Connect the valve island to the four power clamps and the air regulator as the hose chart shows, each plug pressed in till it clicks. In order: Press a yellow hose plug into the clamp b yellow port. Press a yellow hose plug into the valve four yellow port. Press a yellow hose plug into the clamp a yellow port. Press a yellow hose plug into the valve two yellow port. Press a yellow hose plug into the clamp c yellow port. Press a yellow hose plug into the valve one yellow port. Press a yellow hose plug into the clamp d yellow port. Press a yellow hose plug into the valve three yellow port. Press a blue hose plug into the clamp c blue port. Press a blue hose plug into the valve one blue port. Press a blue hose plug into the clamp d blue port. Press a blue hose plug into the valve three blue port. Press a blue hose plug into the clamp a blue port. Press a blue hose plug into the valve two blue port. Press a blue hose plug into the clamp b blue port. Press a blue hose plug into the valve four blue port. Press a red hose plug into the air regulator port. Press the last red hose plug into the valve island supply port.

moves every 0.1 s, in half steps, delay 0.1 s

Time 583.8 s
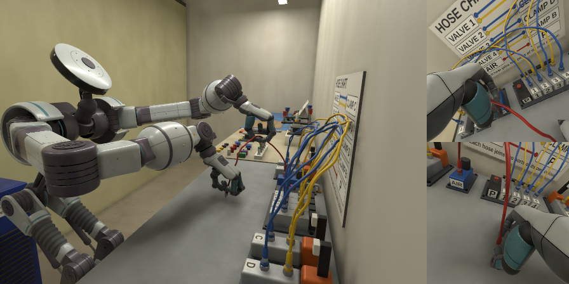C512 R510599484499598522584512448013t524535633i526582635m508554593e414545397 L545550501513599497404514523000t524451633i529436635m509445579e477530615

R506498500t500505500i500495500
hold
Ri501495500
Ri501495500
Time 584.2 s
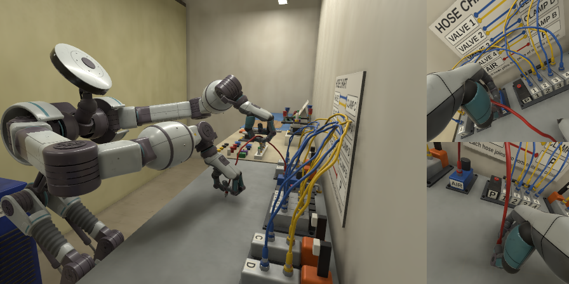C512 R511598484499598522584512448007t524539633i526578635m508554593e415545397 L545550501513599497404514523000t524451633i529436635m509445579e477530615

Ri501495500
Rt500502500i500495500
Rt500503500i500495500
Rt500504500i500495500
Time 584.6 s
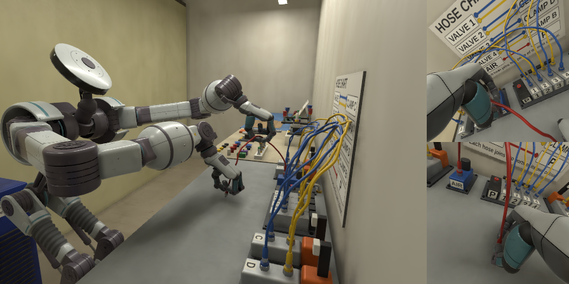C512 R511598484499598522585512448002t524541633i527572636m508554593e415545397 L545550501513599497404514523000t524451633i529436635m509445579e477530615

Rt500501499i500498499
Rt501505498i501495497m500500497
Rt501509495i502492494m500499496
Rt502510495i502491494
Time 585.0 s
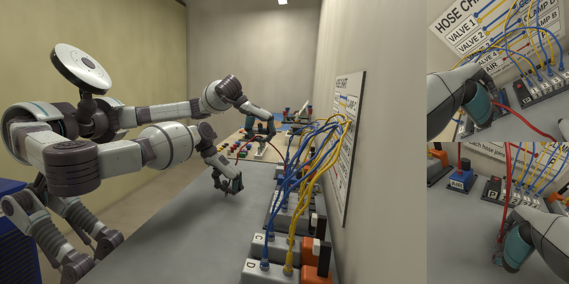C512 R511598484499598522585512448000t524542633i527570635m508554592e415545397 L545550501513599497404514523000t524451633i529436635m509445579e477530615

Rt501511496i502490495m500500496
Rm500500496
Rm500500496
R500498500m500500496 L500498500
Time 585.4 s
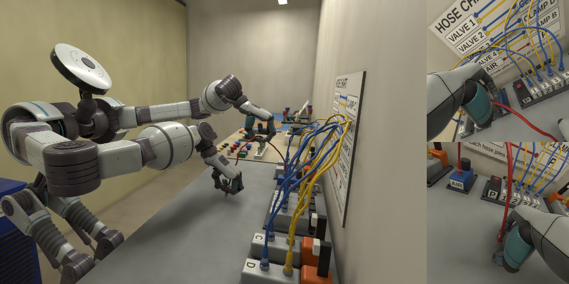C512 R511598484499598522585512448000t524543633i527570635m508554586e415545397 L545550501513599497404514523000t524451633i529436635m509445579e477530615

R503484499e499486497 L503494505
R507466498501498498500i502489494m500500496e500478500 L504490508499502497500
R511448498e500474500 L506486513499504496500
R514436496503496497500m500500497e498470499 L508484515497504495500
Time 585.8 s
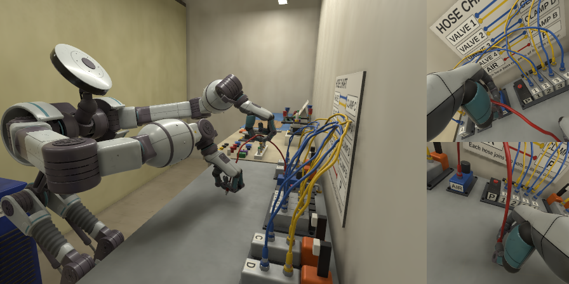C512 R512593484500597522585512449000t523543633i528570635m508554582e415541397 L546549502515599496404515524000t524451633i529436635m509445579e477530616

R528424491504494495500m500501498 L511484518497504495500
R547424486504492493500 L513480519497504495500
R570444479506488489500m500502498 L514480520497504495500e493494521
R587468474509486486500e508504507 L514480522498504493500e490492522
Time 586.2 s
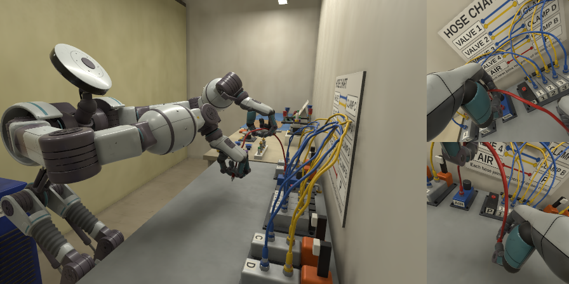C512 R523577481504597526589509455000t523543633i528570635m508555579e416537398 L549544506519598494406520527000t524451633i529436635m509445579e475529621

R594484472509486486500e513512513 L514482520500504494500
R591486474509486486500e511516512 L511480516497504495500
R576496475509488486500e515520513 L508486515497504495500
R564496479506492487500e509516510 L508488513
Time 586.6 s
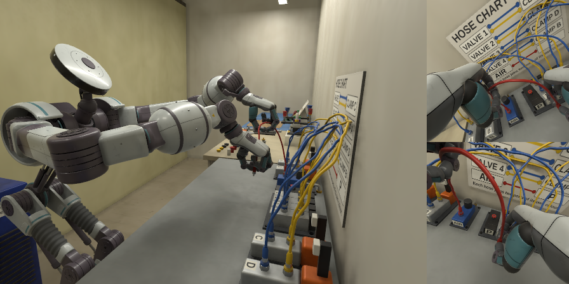C512 R540574476508595532593504464000t523543633i528570635m508556578e419539401 L551540509522597493407524529000t524451633i529436635m509445579e474529625

R547496486503494491500 L507488511499502497500
R532498492503496492500 L504490508
R516500495 L501492504501502498500
hold
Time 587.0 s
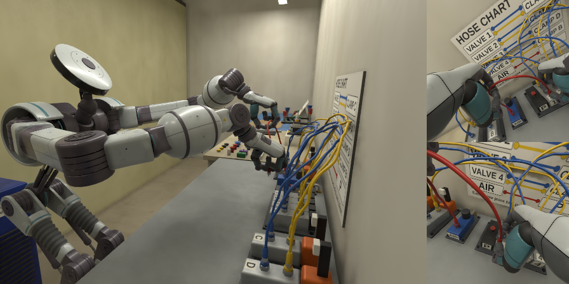C512 R550573473512593534595500468000t523543633i528570635m508556578e421541403 L553538512524597492408525530000t524451633i529436635m509445579e473529626

R498500499501500498500t503510496
hold
R501500503 L502500501
R515500513 L514502503
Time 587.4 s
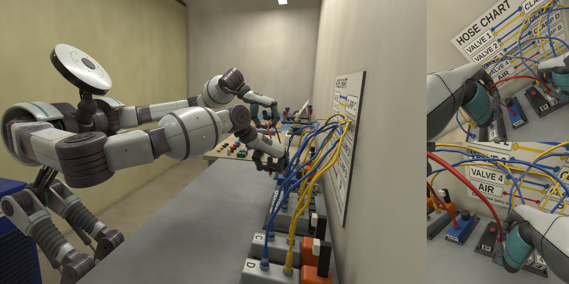C512 R550573473512593535595499468000t524543633i528570635m508556578e420541403 L553538512524597492408525531000t524451633i529436635m509445579e473529626

R532502525503500499500 L528506503
R547504537 L540512505
R557506538503500499500e541498554 L549516506
R564508524e538498555 L551514506
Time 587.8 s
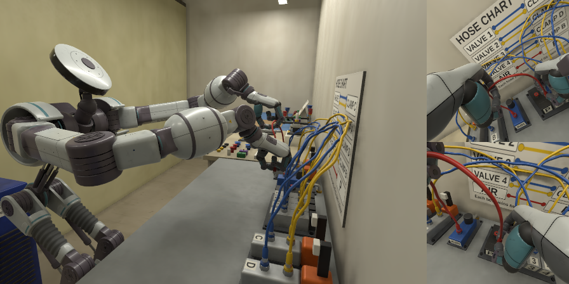C512 R559574480513592536595499469000t524543633i528570635m508556578e428542412 L561540512524597492408525531000t524451633i529436635m509445579e474530623

R564510498e532504549 L549514506
R550516477e521510532 L543512504
R534520469e509512516 L535510501
R517520476e501512503 L525506500
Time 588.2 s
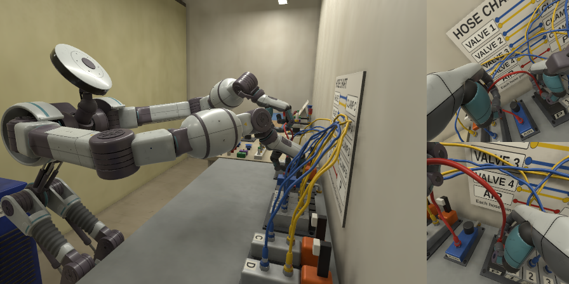C512 R570577477512592536595500469000t524543633i528570635m508556578e433543420 L570543514524597492408525531000t524451633i529436635m509445579e476531620

R506520487e497510497 L516506501
R502518494 L511504504
R501514498501500498500 L510500501
R500512500 L508502501
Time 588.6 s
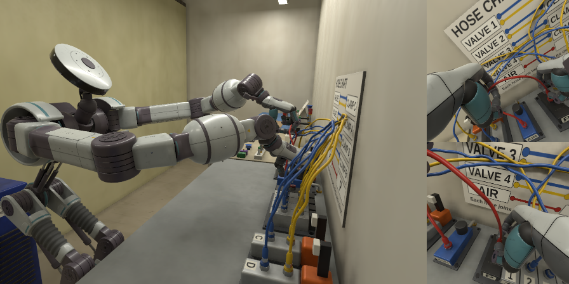C512 R571580476513592536595499469000t524543633i528570635m508556578e433545420 L573543514524597492408525531000t524451633i529436635m509445579e476532619

R501512498 L506504500
R500510500 L504502499
R500508500 L503502499
R500506500
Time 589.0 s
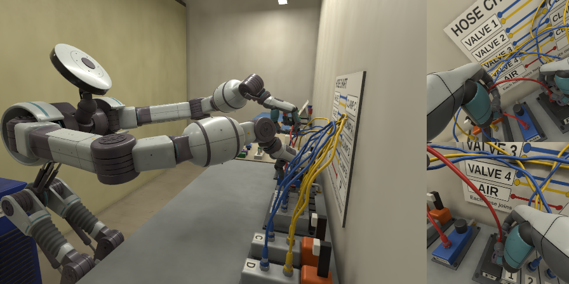C512 R571581475514592536595498469000t524543633i528570635m508556578e432546419 L574544514524597492408525531000t524451633i529436635m509445579e476532619

hold
L502500501
hold
hold
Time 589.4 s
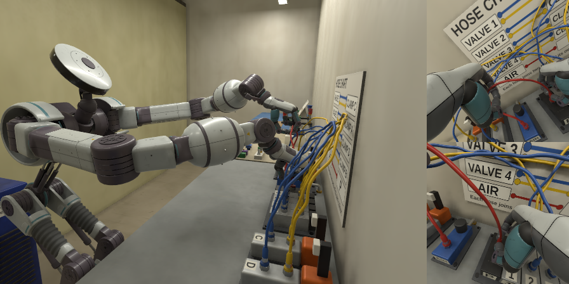C512 R571582475514592536595498469000t524543633i528570635m508556578e432546419 L575544514524597492408526531000t524451633i529436635m509445579e476532619

hold
R500506500t502513494i502486493
R500510500t502514493i502486492
R500516500
R500522500i503485492
R500528500
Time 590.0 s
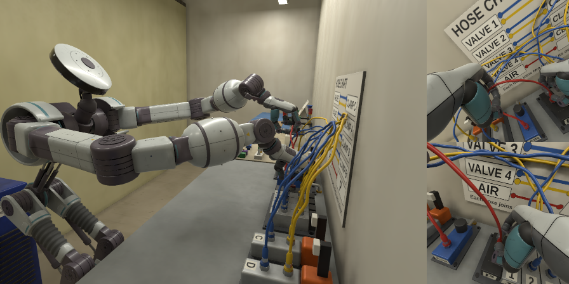C512 R571582475514592536595497469000t524543632i527570635m508556578e432546419 L574543514525597492408526531000t524451633i529436635m509445579e476532619

R500532500 L503504499
R502534501
R502534501
hold
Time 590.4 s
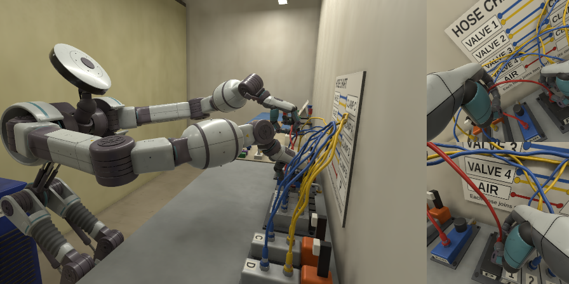C512 R570583475515592536595497469000t525543632i527570635m508556578e432547419 L574543514525597492408526531000t524451633i529436635m509445579e476532619

hold
hold
hold
hold
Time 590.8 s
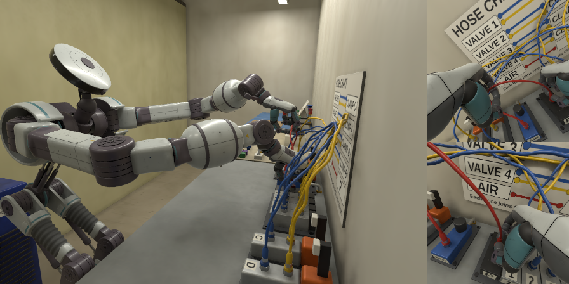C512 R570583475515592536595497469000t525543632i527570635m508556578e432547419 L574543514525597492408526531000t524451633i529436635m509445579e476532619

R501536503
R501538503
R501540503
R503542503
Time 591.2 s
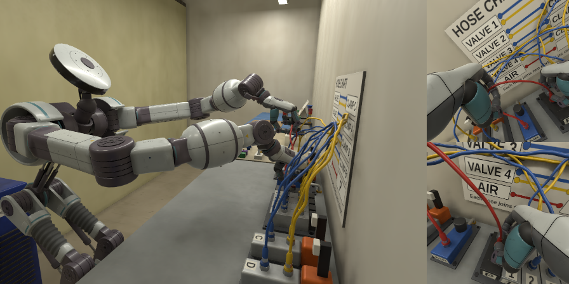C512 R570583475515592536595497469000t525543631i527570635m508556578e432548419 L574543514525597492408526531000t524451633i529436635m509445579e476532619

hold
hold
R501526503
R501512503
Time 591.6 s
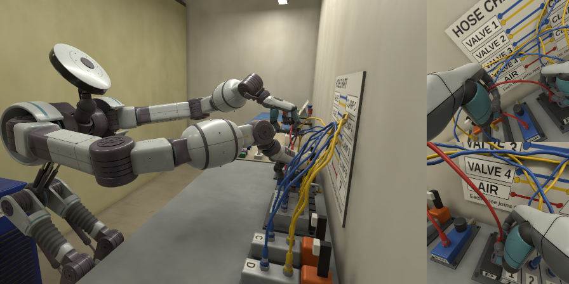C512 R570583475515592536595497469000t525543631i527570635m508556578e432547419 L574543514525597492408526531000t524451633i529436635m509445579e476532619

R503506503e500492500
R501502503e500492500
hold
R500502500
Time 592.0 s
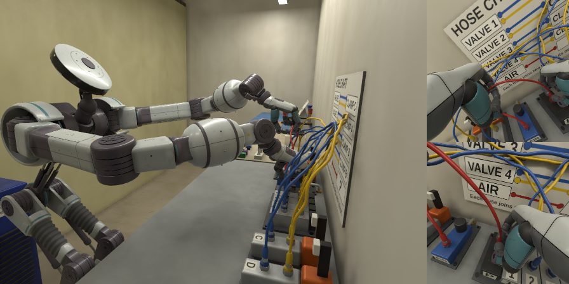C512 R571583475514592536595498469000t524543632i527570636m508556578e432546419 L574543514524597492408526531000t524451633i529436635m509445579e476532619

hold
hold
R503504499
R504504499
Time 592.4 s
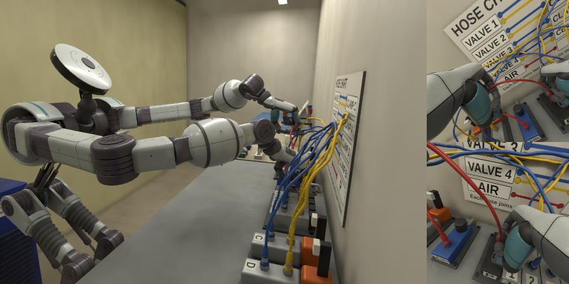C512 R571583475514592536595498469000t524543632i527570636m508556578e432546419 L574543514524597492408526531000t524451633i529436635m509445579e476532619

R504508499
R503514499
R503518499
R503522499
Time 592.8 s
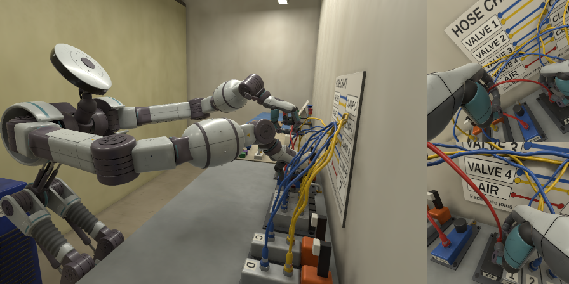C512 R571583475514592536595498469000t524543632i527570636m508556578e432546419 L574543514525597492408526531000t524451633i529436635m509445579e476532619

R503524499
R503526499
hold
hold
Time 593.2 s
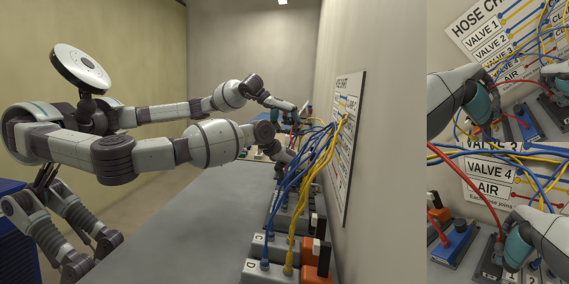C512 R571583475515592536595497469000t524543632i527570635m508556578e432547419 L574543514525597492408526531000t524451633i529436635m509445579e476532619

R504528501
R504530501
R504532501
R506536502
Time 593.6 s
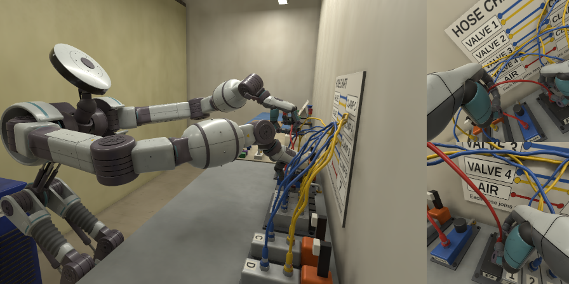C512 R571583475515592536595497469000t524543631i527570635m508556578e433547420 L574543514525597492408526531000t524451633i529436635m509445579e476532619

R505538504
R503540503
hold
R506542502
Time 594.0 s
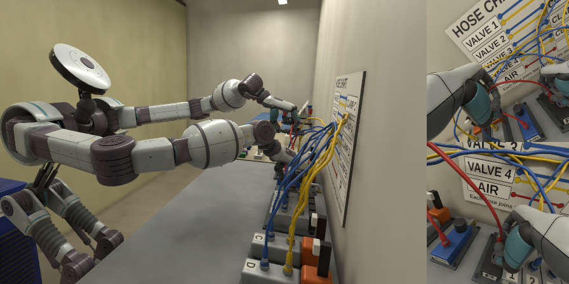C512 R571583475515592536595497469000t525543631i527570635m508556578e433547420 L574543514525597492408526531000t524451633i529436635m509445579e476532619

hold
hold
hold
hold
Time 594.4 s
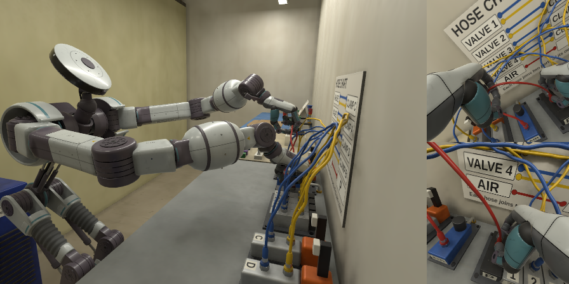C512 R571585475514592536595497469000t524543631i527570635m508556578e433548420 L574543514525597492408526531000t524451633i529436635m509445579e476532619

hold
R501516504
R501508504
R501500504
R501496504
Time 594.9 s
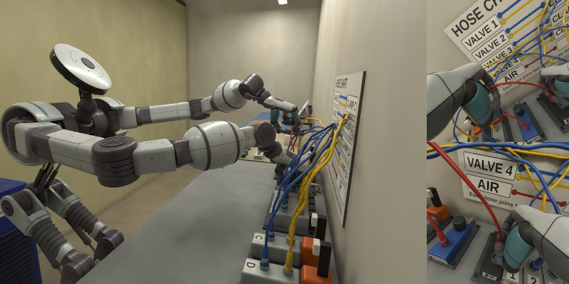C512 R571585475514592536595498469000t524543632i527570636m508556578e433548420 L574544514524597492408526531000t524451633i529436635m509445579e476532619

R501496504
hold
R501496503
hold
